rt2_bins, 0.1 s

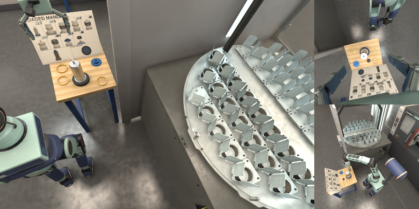R 357 -298 435, 0 0 -100, 0 100 0, 138. Base. Camera -401 -383 1032, 37 -31 -88, -43 -89 14

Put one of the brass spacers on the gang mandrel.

0 128 128 128 128 128 128 0 128 125 137
